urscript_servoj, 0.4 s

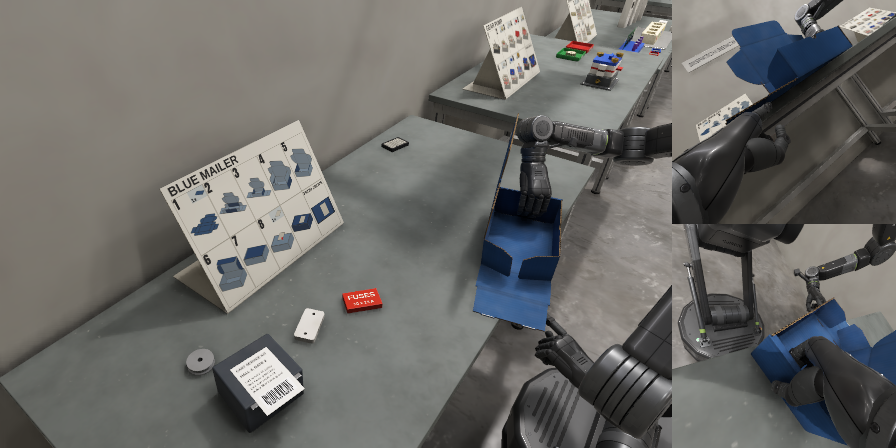R joints 50 30 -50 92 85 -98 -77, 407 -122 810, 5 -8 -100, -61 79 -9, 4, tips 19 36 125, 21 57 123, 4 53 121, -12 52 120, -28 63 110. L joints 32 59 -123 106 -90 -80 138, 239 214 681, 65 -29 -70, -65 26 -71, 0, tips 32 -78 95, 27 -145 95, 5 -40 64, -9 -38 59, -22 -38 55. Torso joints 268. Base. Camera 198 1049 1550, 48 -64 -60, -79 -61 1
servoj([0.8741, 0.5282, -0.8645, 1.6086, 1.4828, -1.7178, -1.3508]) # right
rq_move(243) # right
set_thumb([0.019, 0.036, 0.125]) # right
set_index([0.021, 0.057, 0.123]) # right
set_middle([0.004, 0.053, 0.121]) # right
set_ring([-0.012, 0.052, 0.120]) # right
set_little([-0.028, 0.063, 0.110]) # right
servoj([0.5601, 1.0248, -2.1496, 1.8433, -1.5780, -1.4016, 2.4065]) # left
rq_move(255) # left
set_thumb([0.032, -0.078, 0.095]) # left
set_index([0.027, -0.145, 0.095]) # left
set_middle([0.005, -0.040, 0.064]) # left
set_ring([-0.009, -0.038, 0.059]) # left
set_little([-0.022, -0.038, 0.055]) # left
set_torso([0.268])
set_base([0.000, 0.000, 0.0000])

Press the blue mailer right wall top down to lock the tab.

servoj([0.8756, 0.5271, -0.8651, 1.6078, 1.4832, -1.7193, -1.3531]) # right
rq_move(234) # right
set_thumb([0.019, 0.033, 0.125]) # right
set_index([0.022, 0.060, 0.123]) # right
set_middle([0.004, 0.055, 0.121]) # right
set_ring([-0.012, 0.054, 0.120]) # right
set_little([-0.028, 0.065, 0.110]) # right
set_index([0.027, -0.146, 0.093]) # left
set_middle([0.005, -0.040, 0.063]) # left
set_ring([-0.010, -0.038, 0.058]) # left
set_little([-0.022, -0.037, 0.055]) # left
set_base([0.000, 0.000, 0.0003])
